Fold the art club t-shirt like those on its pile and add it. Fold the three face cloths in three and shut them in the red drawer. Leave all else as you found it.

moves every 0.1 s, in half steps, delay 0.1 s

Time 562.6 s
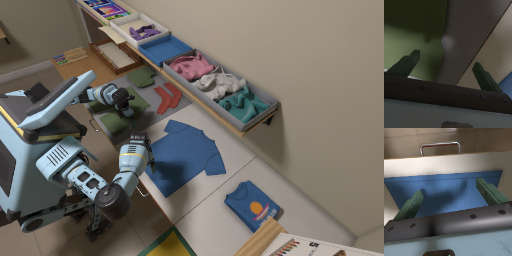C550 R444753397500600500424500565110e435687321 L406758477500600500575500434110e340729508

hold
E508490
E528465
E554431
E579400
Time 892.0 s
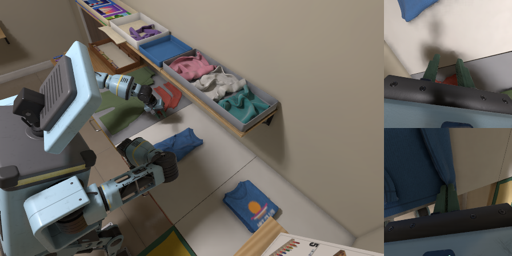C550 R450766383546582466566443451002e477687356 L460751483537593508407537503034e365678480

hold
hold
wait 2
R500492504
R498486510
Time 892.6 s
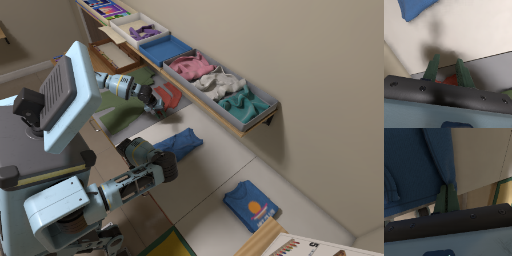C550 R449766383546582466566443451002e476687356 L460751483537593508407537503034e366678480

R494484513498502499500e492486514
R492488514499506497500e487484518
R490492517500510500500e486484520
R488496517500512500500e486488520
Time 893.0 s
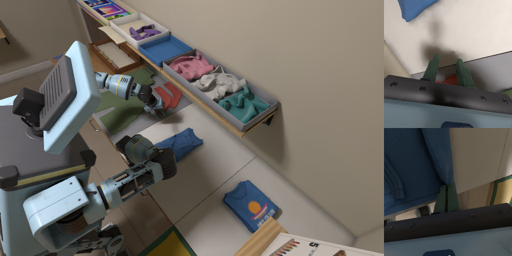C550 R448763386546582465565442450002e475685359 L460751483537593508407537503034e366678480

R485498518500512500500
R485500518500512500500
R483502519500512500500
R484506517502512501500
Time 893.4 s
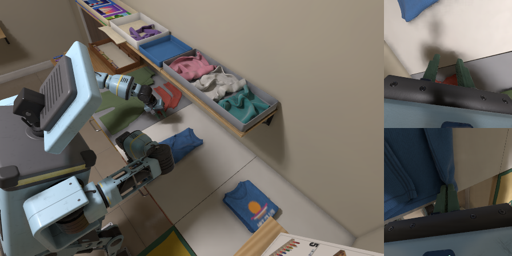C550 R445763389542582460560442445002e472684363 L460751483537593508407537503034e365678480

R486508516502510501500
R490508513500508500500
R493506506
hold
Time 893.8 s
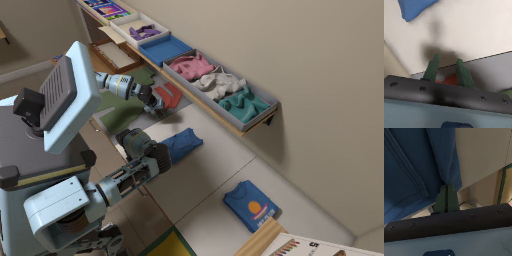C550 R442764393539582458556442440002e469687365 L460751483537593508407537503034e365678480

hold
hold
hold
R500500500500502500514
R500498500500502500506
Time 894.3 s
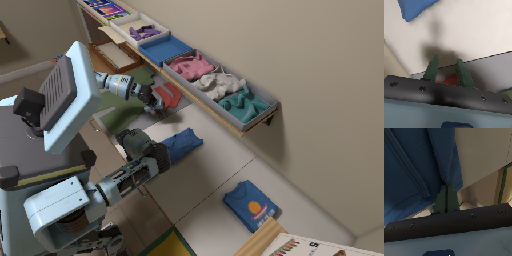C550 R442765393539582457556442440002e468687365 L460751483537593508407537503034e365678480

hold
hold
R497500501500500500505
hold
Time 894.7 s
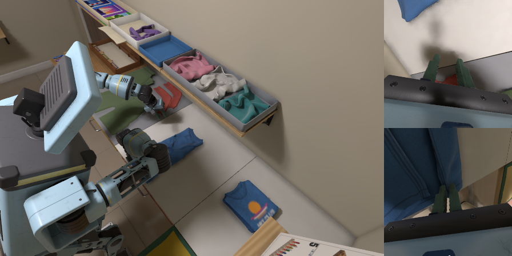C550 R442764393538582457555442440007e468687365 L460751483537593508407537503034e365678480

R500498500
hold
R500500500500500500506
R499500502
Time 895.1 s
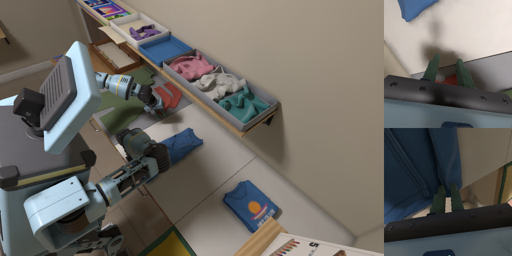C550 R442764393538582457555442440017e468687365 L460751483537593508407537503034e365678480

R499496502
R496490505
R492486507
R491480511e489472515
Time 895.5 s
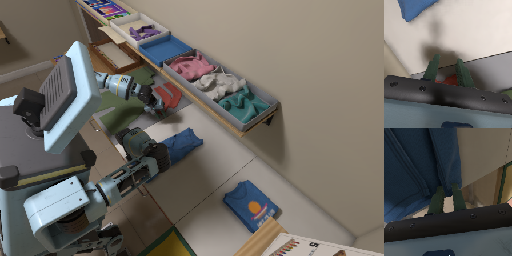C550 R441763393538582457555442440018e468687366 L460751483537593508407537503034e365678480

R490474513500500500505e487458518
R493472510503502499500e496464509
R495476506506504501500 L501502498498498499500
R503478503512510503500 L502500496496496498500
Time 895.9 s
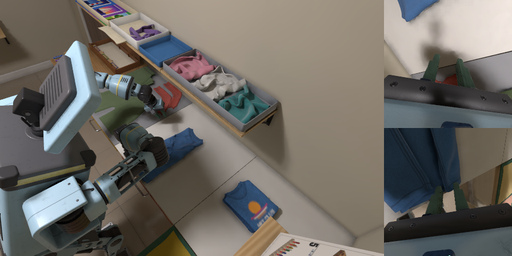C550 R439758396539582458555443439023e466680368 L460751484537593508407537503034e366678480

R511480505518516504500 L501500494496494498500
R518482504521518503500 L498502490496494498500
R523480504521518503504 L498502490496494498500
R529482504520518505500 L499504488494494499500
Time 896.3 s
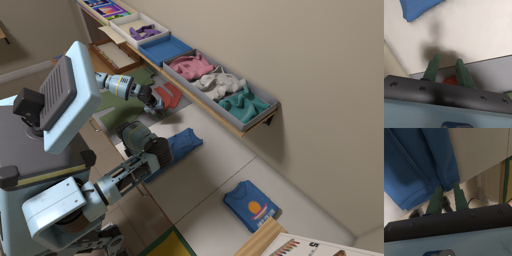C550 R441754397533587464549452427023e471677364 L460751482538592507408538498034e365679480

R532484506520518505500 L500504485494494499500
R534486507520520505500 L500504485495494498500
R534488507518518504500 L502502486495494498500
R533490509518518504500 L503502488496494498500
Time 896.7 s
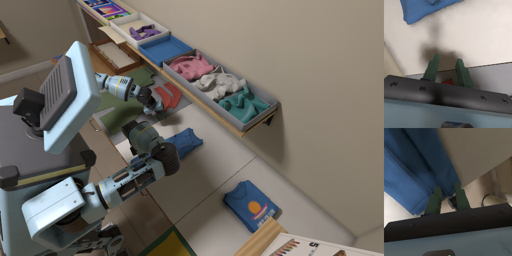C550 R448750398526593474539465415027e479674355 L460752479539592505408539493034e365679480

R533494510521520503504 L506502487496494500500
R534498511520522505500 L507504485492492499500
R534502511519524506500e518498464 L507502484492490499500
R536502512519526506500 L507504484492488499500
